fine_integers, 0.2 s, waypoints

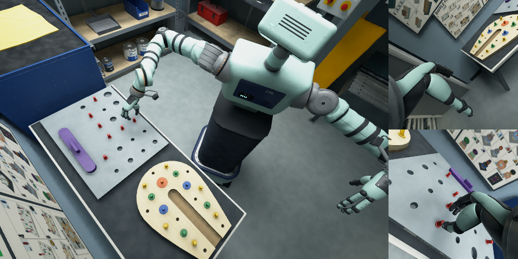R 336 -505 81, 0 1 -100, 90 -44 0, 28, tips 13 19 104, 18 60 105, 3 60 105. L 459 305 323, 0 0 -100, -91 42 0, 81, tips 13 10 103, 18 -89 104, 3 -90 105. Base. Camera 743 -134 794, -54 -8 -84, -34 93 13
33597,-50468,8063,-26636,-16557,-61,2806,1251,1911,10419,1779,5988,10513,347,5965,10509,45860,30543,32260,16874,-26471,-4,8060,1272,1032,10331,1782,-8903,10426,344,-8952,10525,0,0,0

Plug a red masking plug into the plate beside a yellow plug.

33051,-50934,6822,-26749,-16450,4,2807,1260,1889,10421,1777,5969,10488,349,5970,10505,45862,30514,32271,16878,-26471,-14,8060,1272,1031,10332,1782,-8903,10426,344,-8952,10525,-4,-5,-3
